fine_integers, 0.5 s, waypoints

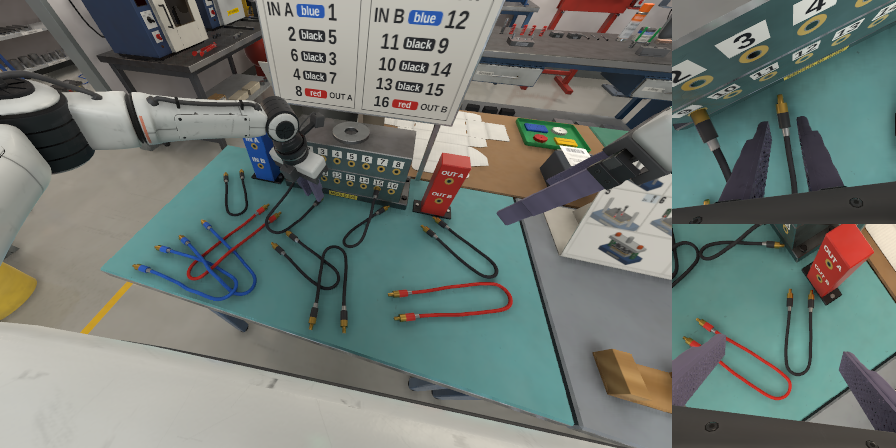R 446 -253 1106, 26 23 -94, 67 -75 0, 128. L 593 157 905, 26 -12 -96, -41 -91 0, 30. Base. Head 10 52. Camera 144 13 1358, 61 11 -79, 17 -98 0
44561,-25312,110629,-27836,-10632,-4947,12800,59264,15698,90453,29785,-6434,4417,2970,0,0,0,1757,9059

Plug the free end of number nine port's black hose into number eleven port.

44560,-25312,110629,-27836,-10632,-4947,12800,60384,15381,86493,29785,-6423,4432,2970,-6,-1,1,1751,9046
